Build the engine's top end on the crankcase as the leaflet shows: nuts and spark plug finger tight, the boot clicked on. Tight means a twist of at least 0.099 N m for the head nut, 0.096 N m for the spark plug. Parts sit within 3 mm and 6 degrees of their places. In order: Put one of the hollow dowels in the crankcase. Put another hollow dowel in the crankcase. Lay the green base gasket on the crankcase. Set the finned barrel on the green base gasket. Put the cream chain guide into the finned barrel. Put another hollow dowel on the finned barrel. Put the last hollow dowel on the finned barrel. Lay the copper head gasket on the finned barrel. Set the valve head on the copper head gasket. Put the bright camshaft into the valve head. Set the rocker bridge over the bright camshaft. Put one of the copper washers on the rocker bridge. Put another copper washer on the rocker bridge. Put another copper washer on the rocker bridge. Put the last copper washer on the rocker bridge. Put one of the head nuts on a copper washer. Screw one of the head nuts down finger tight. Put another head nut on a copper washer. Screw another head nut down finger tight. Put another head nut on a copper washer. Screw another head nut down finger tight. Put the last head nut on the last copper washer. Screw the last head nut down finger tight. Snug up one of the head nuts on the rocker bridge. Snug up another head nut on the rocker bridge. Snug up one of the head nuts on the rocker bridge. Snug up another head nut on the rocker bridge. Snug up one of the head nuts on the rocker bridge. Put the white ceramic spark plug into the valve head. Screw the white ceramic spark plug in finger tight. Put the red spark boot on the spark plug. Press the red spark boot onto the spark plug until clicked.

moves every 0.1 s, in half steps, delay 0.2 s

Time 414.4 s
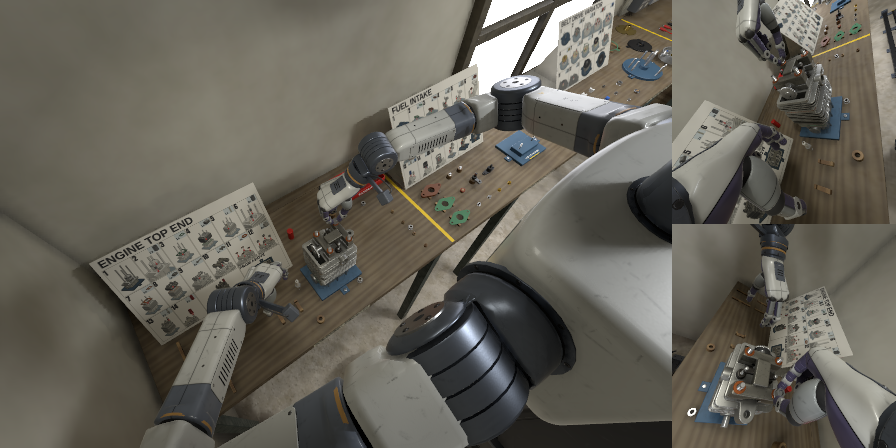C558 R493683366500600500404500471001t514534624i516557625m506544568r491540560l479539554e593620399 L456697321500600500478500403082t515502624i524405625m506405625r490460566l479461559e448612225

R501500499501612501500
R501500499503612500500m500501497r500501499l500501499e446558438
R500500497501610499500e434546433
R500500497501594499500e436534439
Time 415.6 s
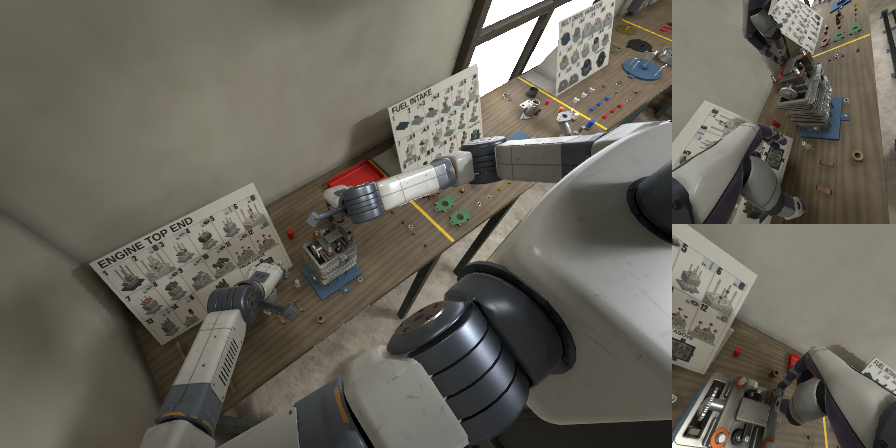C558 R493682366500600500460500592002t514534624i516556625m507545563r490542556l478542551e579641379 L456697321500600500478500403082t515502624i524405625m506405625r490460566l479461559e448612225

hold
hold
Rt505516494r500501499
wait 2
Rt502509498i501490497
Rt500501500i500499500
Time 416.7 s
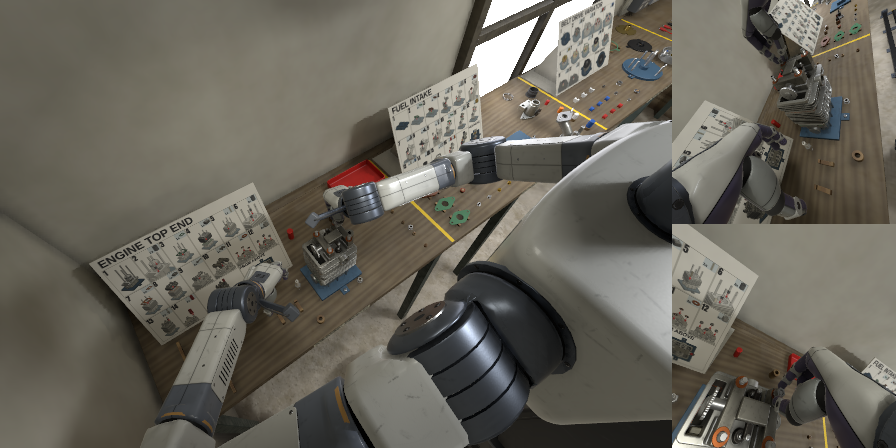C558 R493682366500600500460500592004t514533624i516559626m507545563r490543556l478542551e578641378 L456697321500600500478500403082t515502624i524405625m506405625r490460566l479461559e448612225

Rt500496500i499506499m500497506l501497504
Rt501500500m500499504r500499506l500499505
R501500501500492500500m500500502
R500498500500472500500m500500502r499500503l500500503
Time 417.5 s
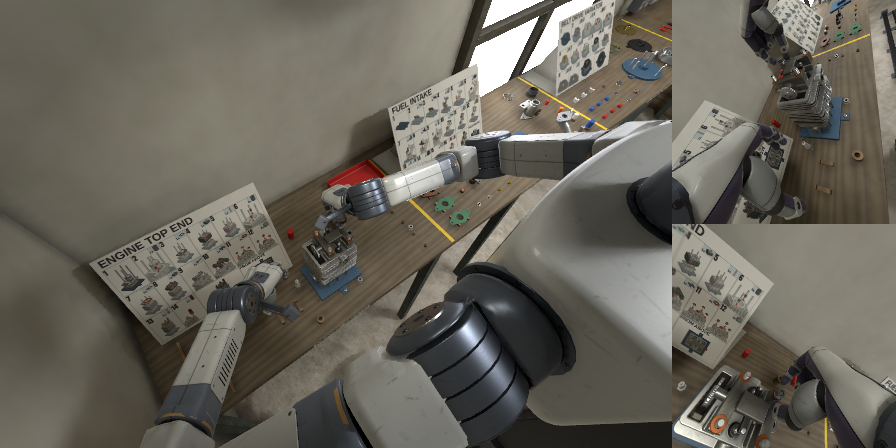C558 R493682366500600500446500584014t515527624i515568625m507543570r490541564l478539558e582640382 L456697321500600500478500403082t515502624i524405625m506405625r490460566l479461559e448612225

R501500501497388500500m499500502r500499501l501500501e550438561
R500498500497390500500m499500502e531432553
R500498500497396500500e512430544
R500498500499404501500m500501502
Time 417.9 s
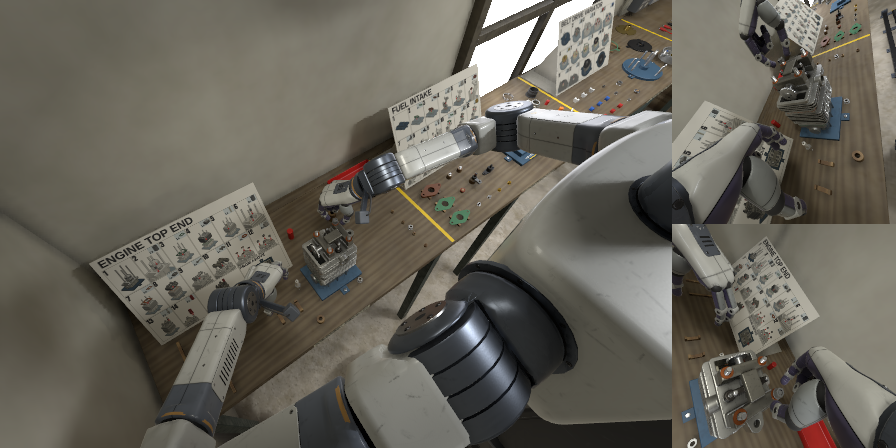C558 R493682366501600501402501522014t515527624i515568625m506543572r490540566l479539560e592630394 L456697321499600500478500403082t515502624i524405625m506405625r490460566l479461559e448612225

R500500503499412501500
R499500501499416501500
R499500501499414501500
R500500500497414500500
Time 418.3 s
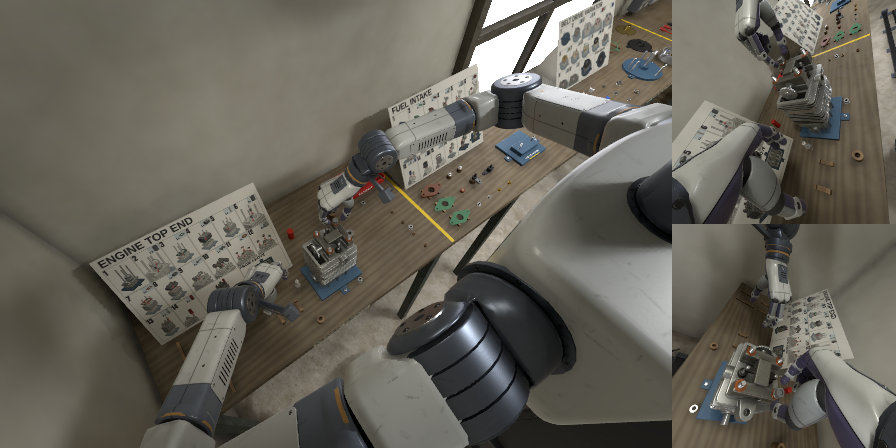C558 R493682366501600501408501461014t515527624i515568625m506543574r490540566l479539560e592618400 L456697321499600500478500403082t515502624i524405625m506405625r490460566l479461559e448612225

R500500500499404499500
R499500499500396500500
R497500497499390501500
R497500497500388500500
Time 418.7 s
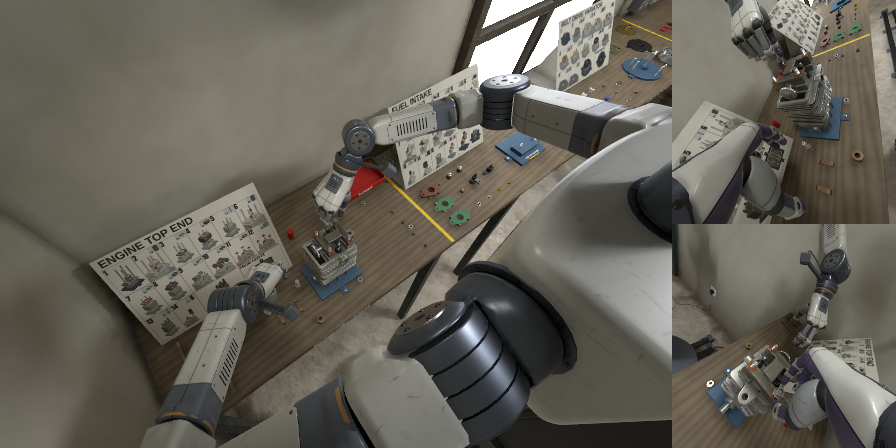C558 R493682366500600501445501416014t515527624i515568625m506543574r490540566l479539560e584617398 L456697321499600500478500403082t515502624i524405625m506405625r490460566l479461559e448612225

R499500499500386500500e390478437
R499502499501390499500e393472431
R500502500501408499500
R501504499501430499500
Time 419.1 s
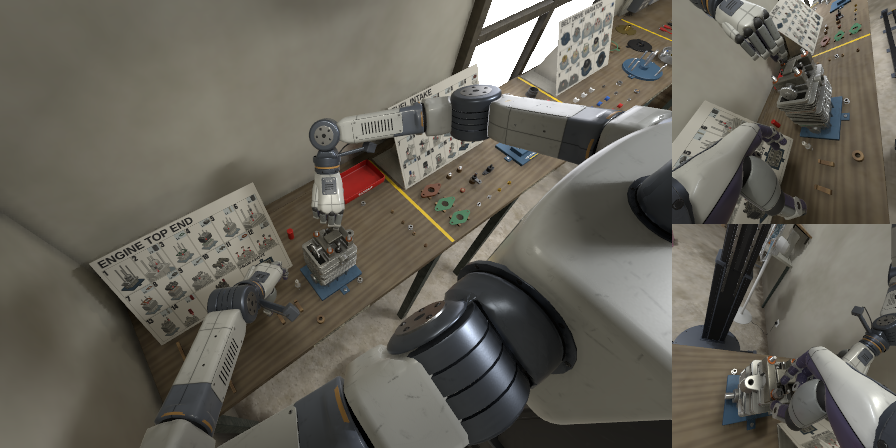C558 R493682366499600500506500400014t515527624i515568625m506543574r490540566l479539560e567617389 L456697321499600500478500403082t515502624i524405625m506405625r490460566l479461559e448612225

R501502501501460499500
hold
hold
hold
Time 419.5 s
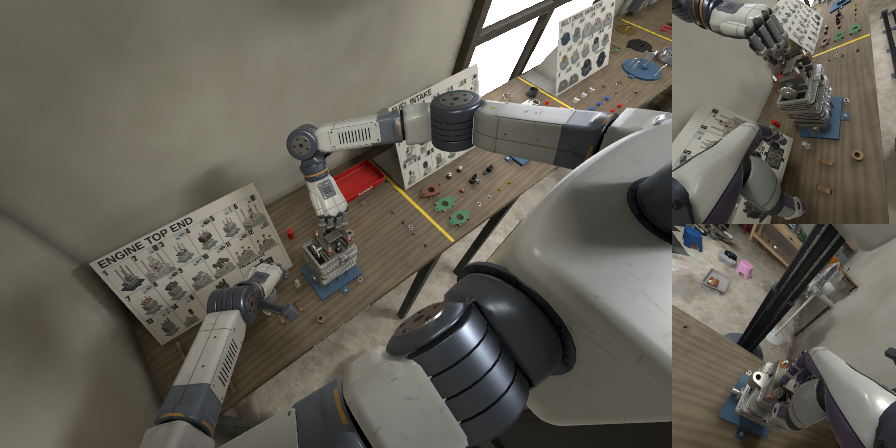C558 R493682365500600499553500415014t515527624i515568625m506543574r490540566l479539560e554614379 L456697321500600500478500403082t515502624i524405625m506405625r490460566l479461559e448612225

hold
hold
Rt500504500i500497500
hold
Rt500504500i500496500
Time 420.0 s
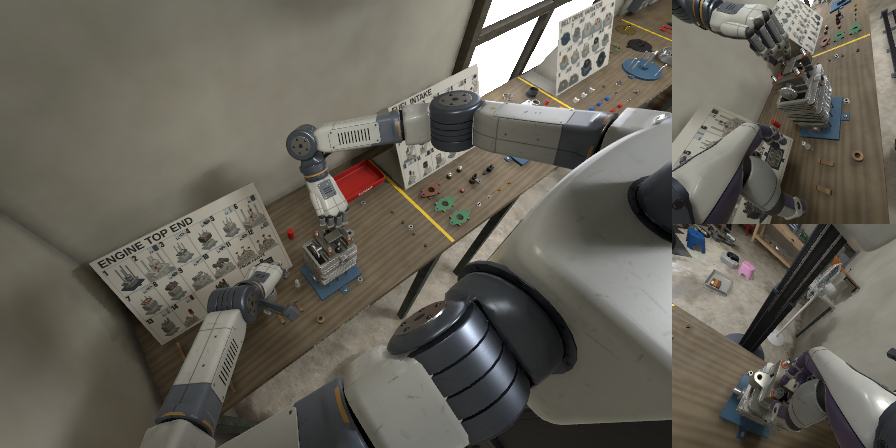C558 R493682366500600500553500415014t515527624i515568625m506543574r490540566l479539560e553613378 L456697321500600500478500403082t515502624i524405625m506405625r490460566l479461559e448612225

Rt500503500i500496500
Rt500503500
Rt500503500i501496500
Rt500503500i501496500
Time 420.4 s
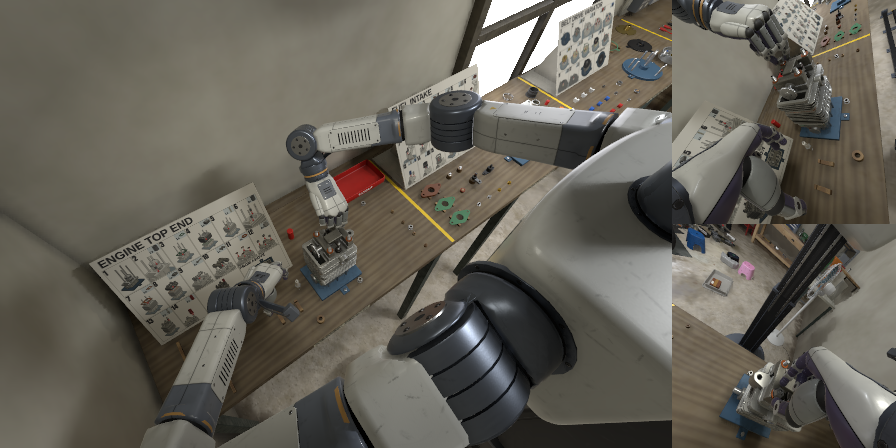C558 R493682366500600500553500415008t515531624i515565625m506543574r490540566l479539560e553613378 L456697321500600500478500403082t515502624i524405625m506405625r490460566l479461559e448612225

Rt499499500i500496500
Ri500496500
Rt500498500i500496500
R500500500500502500500t500501500i500499500
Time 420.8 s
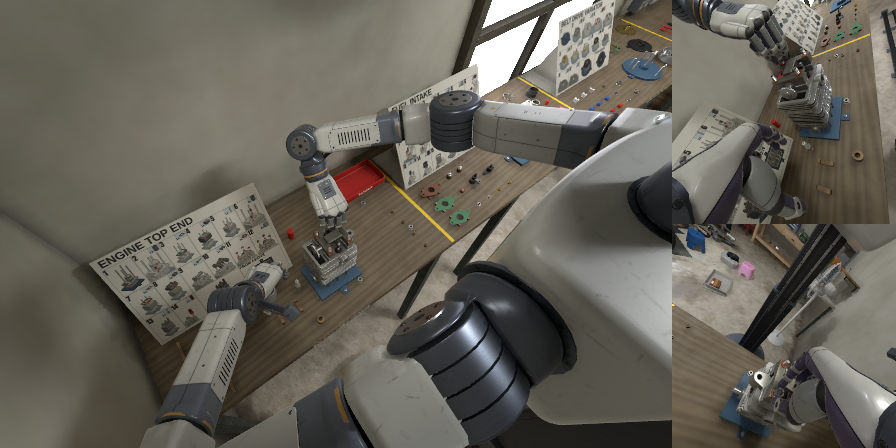C558 R493682366500600500553500415004t515533624i516560625m506544574r490540566l479539560e553613378 L456697321500600500478500403082t515502624i524405625m506405625r490460566l479461559e448612225

R500502500500520500500t501508498i501494498m500500499r500500499l500500499
R499502501500542500500t501514496i502489495m500500497r500500497l500500497
R500502503500572500500t502517495i503485494e564514552
R500500503500596500500t502516495m500500497r500500497l501500497e588516566
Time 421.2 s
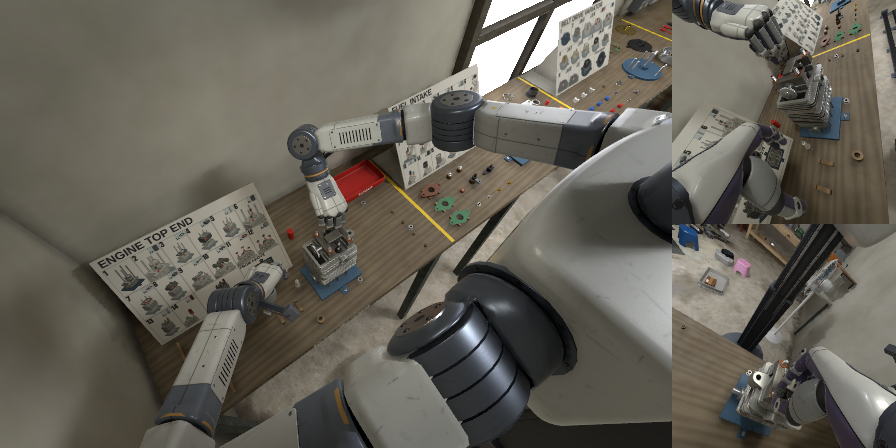C558 R493682365500600500547500411002t515533624i516557625m506544574r490540566l479539559e554614379 L456697321500600500478500403082t515502624i524405625m506405625r490460566l479461559e448612225

R503500503500608500500m500500497r500500497l501500498e605518569
R503500503500612500500m500500497r500500497l501500498e608518560
R501500501499612501500t504515495m500500497r500500497l500500498e604512550
R501500501500610503500e594502543
